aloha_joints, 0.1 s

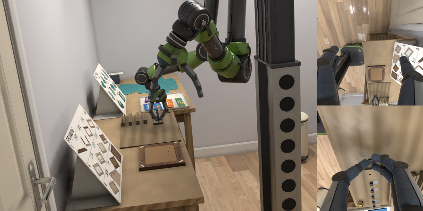R joints 13 2 76 -9 -113 -14, 397 -307 862, 7 0 -100, 100 0 7, 4, tips 0 -11 145, 12 11 146, -12 10 146. L joints 54 6 129 37 -108 137, 358 497 1192, 2 2 -100, 99 -14 2, 126, tips 0 75 145, 12 -74 147, -12 -74 147. Torso joints 828. Base. Camera 447 1669 1502, -3 -96 -28, -99 6 -11
[0.949, 0.102, 2.251, 0.647, -1.880, 2.399, 1.00, 0.000, 0.075, 0.145, 0.012, -0.074, 0.147, -0.012, -0.074, 0.147, 0.228, 0.040, 1.327, -0.149, -1.976, -0.247, 0.04, 0.000, -0.011, 0.145, 0.012, 0.011, 0.146, -0.012, 0.010, 0.146, 0.828, 0.000, 0.000, 0.000]

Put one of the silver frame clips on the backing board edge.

[0.948, 0.102, 2.250, 0.647, -1.879, 2.399, 1.00, 0.000, 0.075, 0.145, 0.012, -0.074, 0.147, -0.012, -0.074, 0.147, 0.083, -0.021, 1.406, -0.048, -1.956, -0.093, 0.00, 0.000, -0.006, 0.143, 0.012, 0.007, 0.145, -0.012, 0.006, 0.145, 0.828, 0.000, 0.000, 0.000]
